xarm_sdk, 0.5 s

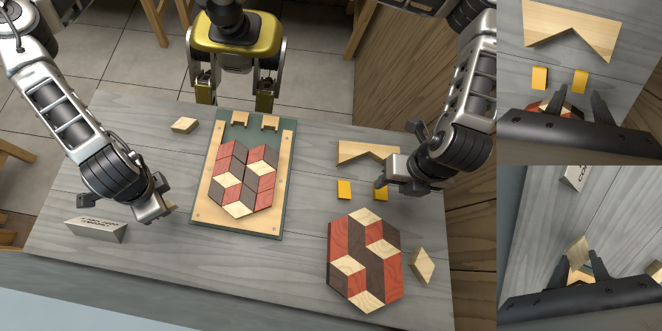R 539 -48 86, 1 0 -100, -76 -65 -1, 37. L 407 458 64, 0 0 -100, 0 100 0, 44. Base. Camera 621 176 641, -34 -8 -94, -17 98 -2
right.set_servo_cartesian([538.8, -48.1, 86.1, -179.6, 0.0, -49.5])
right.set_gripper_position(289)
left.set_servo_cartesian([406.6, 458.2, 64.1, -179.8, 0.1, 179.9])
left.set_gripper_position(343)
base.move(0.0, 0.0, 0.0)

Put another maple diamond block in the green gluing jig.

right.set_servo_cartesian([432.3, 28.6, 105.1, -179.9, 0.0, -54.7])
right.set_gripper_position(212)
left.set_servo_cartesian([406.5, 458.3, 64.0, -179.8, 0.2, 179.9])
